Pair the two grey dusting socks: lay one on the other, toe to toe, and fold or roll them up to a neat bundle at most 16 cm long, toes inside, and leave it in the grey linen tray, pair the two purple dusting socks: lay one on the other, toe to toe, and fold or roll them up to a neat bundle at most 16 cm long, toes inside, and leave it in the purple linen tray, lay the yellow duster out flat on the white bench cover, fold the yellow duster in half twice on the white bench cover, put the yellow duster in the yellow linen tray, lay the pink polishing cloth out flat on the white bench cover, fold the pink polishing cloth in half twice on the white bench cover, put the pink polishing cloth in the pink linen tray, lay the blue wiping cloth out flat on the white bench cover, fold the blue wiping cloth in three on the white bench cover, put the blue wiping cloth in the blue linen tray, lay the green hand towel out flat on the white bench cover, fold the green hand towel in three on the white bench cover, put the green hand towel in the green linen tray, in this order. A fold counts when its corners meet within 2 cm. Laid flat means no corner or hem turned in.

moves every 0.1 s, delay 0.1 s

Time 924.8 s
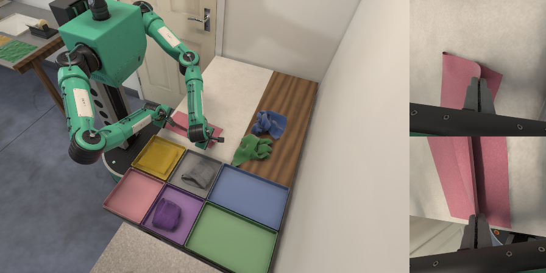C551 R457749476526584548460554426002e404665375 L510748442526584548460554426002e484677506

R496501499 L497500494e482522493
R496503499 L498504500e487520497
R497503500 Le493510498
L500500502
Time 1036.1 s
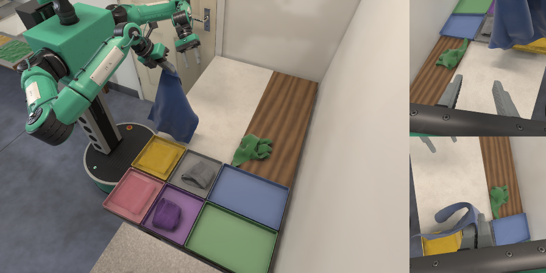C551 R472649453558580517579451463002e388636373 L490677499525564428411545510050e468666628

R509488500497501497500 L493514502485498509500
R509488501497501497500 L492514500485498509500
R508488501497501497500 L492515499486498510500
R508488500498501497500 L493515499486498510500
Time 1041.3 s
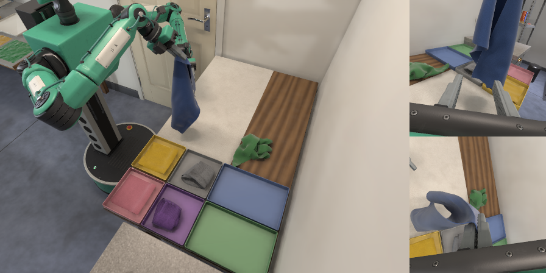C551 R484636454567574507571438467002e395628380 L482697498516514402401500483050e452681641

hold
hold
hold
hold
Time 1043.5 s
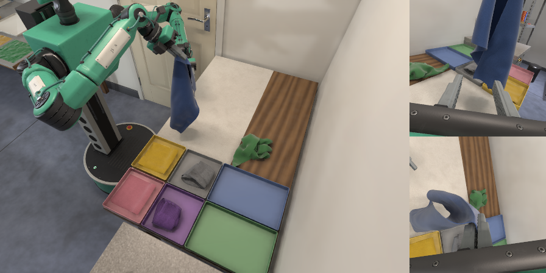C551 R484636454567574508572439468002e395629380 L482697498516514402401500484050e452681641

R499499498500492499500 L501500498500502499500e516467494
R499499498500490499500 L501501498500502500500
R499499500500487500500 L502501499500503500500
R499499500500486500500 L502502499501503500500
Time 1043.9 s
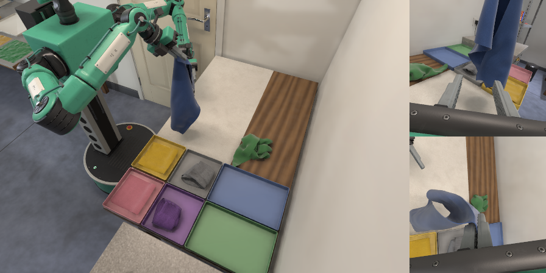C551 R484636454565574517575438478002e394631378 L484698497513513402401500486050e457669640

R499499499500485500500 L502502499501503500500
R499499499500484499500e497510496 L502503498500504500500
R499499499500483500500 L502502498500504500500
R499498499500482500500 L503502498500504500500
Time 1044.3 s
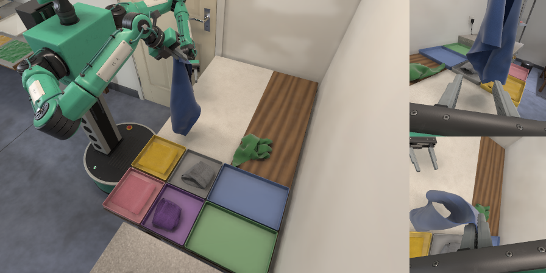C551 R485636453560574530578438495002e393635377 L485699497508513401400500492050e461661637

R499498499501481500500 L503502498500504500500
R499500499501481500500 L503502498500505500500
R499500499500481500500 L504502498501504499500
R499500500500481500500 L504502498500504499500
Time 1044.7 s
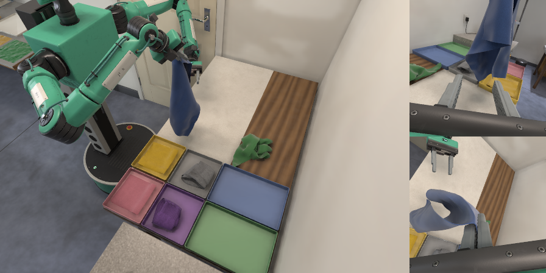C551 R485636453548574548576438519002e395641377 L487701496501514401400500499050e465655633

R499499500500481500500 L503502498500504500500
R500500500500482499500 L503502499500504500500
R500499499500482499500e511504508 L503502499501504500500
R499499499500483500500e511502509 L502502499501504500500
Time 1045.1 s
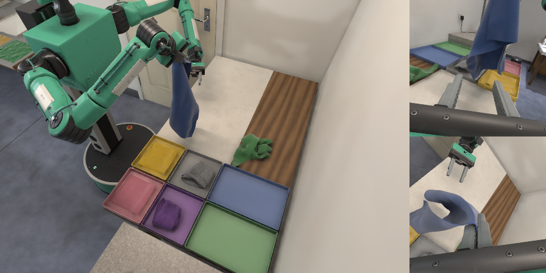C551 R485637453534574559568438539002e399644380 L489702496496514401400500504050e468652630

R499498499500484500500e512501510 L503501498500504500500
R499500500500486500500 L502502498500503500500
R500499500500487500500 L502500498500503500500
R499500500499489500500 L502501499500503500500
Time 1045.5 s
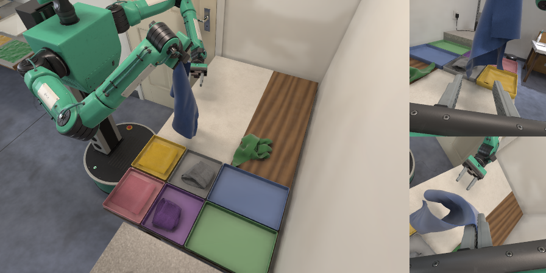C551 R486636453520574565559438552002e403645383 L491703495491514401400500509050e470650627

R499499500500490500500 L502500499
R499499500500492500500 L500501499500502500500e503504496
R498499499500493500500 L500500499e502506497
L500500499e502505497
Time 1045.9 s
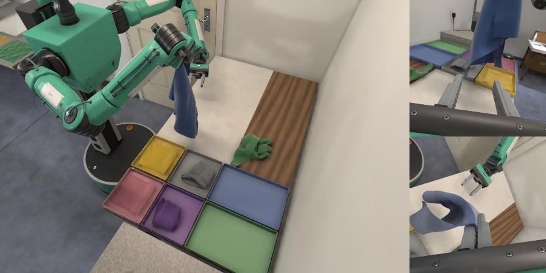C551 R486637453512574566552438559002e406645386 L492704495488514402401499512050e471651626

R498498500
hold
hold
hold
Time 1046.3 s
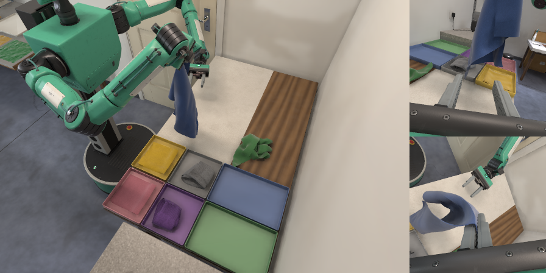C551 R486636453511574567551438560002e406645387 L492704495488514402401500512050e471651626

hold
hold
L498499498
hold
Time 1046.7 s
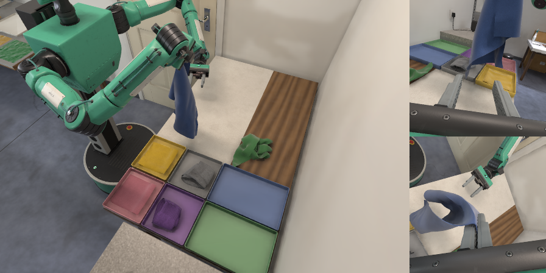C551 R486636453511574567551438560002e406645387 L492704495488514402401500512050e471651626

hold
hold
hold
hold
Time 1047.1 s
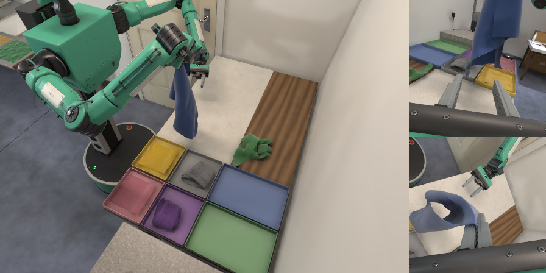C551 R486636453511574567551438560002e406645387 L492704494488514402401500512050e471651626

hold
L494500496
L488501490499500500500
L482503484
L480504479498500500500
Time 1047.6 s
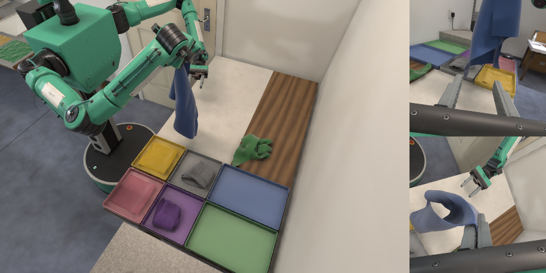C551 R486636453511574567551438560002e406645387 L490704492488513402401500512050e471653625

L476503474
L475504470498500500500
L476504467498500500500
L478505464497500500500
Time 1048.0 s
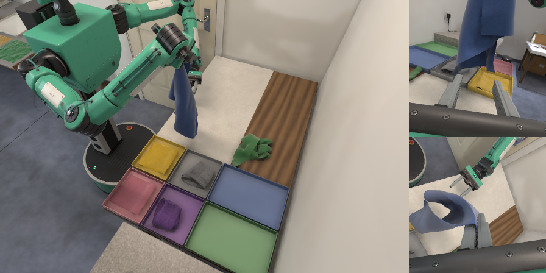C551 R486636453511574567551438560002e406645387 L480706480487511401401500513050e475664618

L481503463497500500500
L484503464498500500500e508529471
L488502466498500500500e507525472
L490501469
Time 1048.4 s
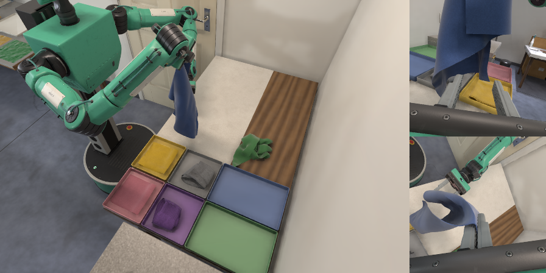C551 R486636453511574567551438560002e406645387 L474708467487508401401500513050e478674610

L493501476499500501500
L495500482499500500500
L497499490
hold
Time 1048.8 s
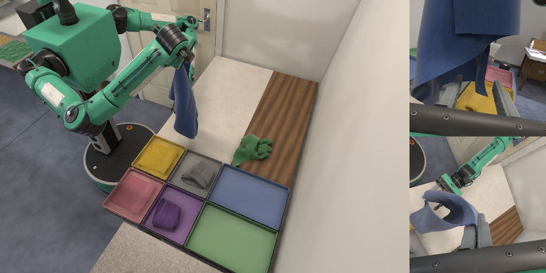C551 R486636453511574567551438560002e406645387 L471709456487506401401500513050e479682601

hold
hold
hold
hold
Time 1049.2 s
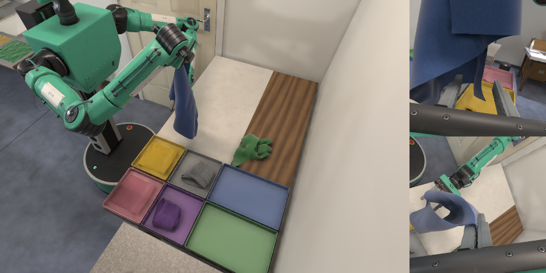C551 R486636453511574567551438560002e406645387 L471709455487506401401500513050e479683600

L499499500500499500482
hold
hold
hold
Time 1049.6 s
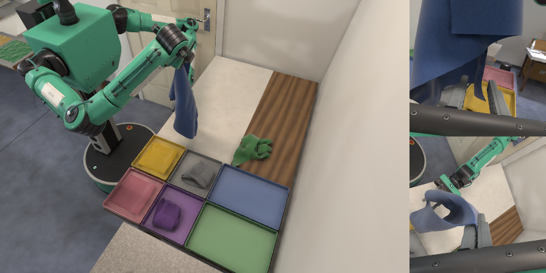C551 R486636453511574567551438560002e406645387 L471709455488506401401500512032e479684600

L498499500500500500482
hold
hold
hold
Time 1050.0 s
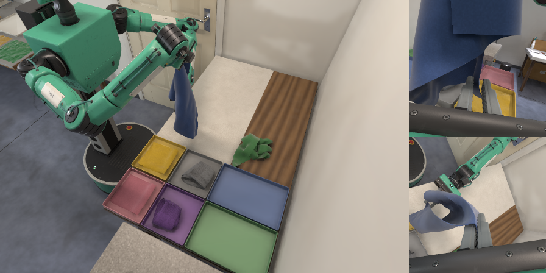C551 R486636453511574567551438560002e406645387 L471709455488506401401500512014e479684600

L499499500500500500486
hold
hold
hold
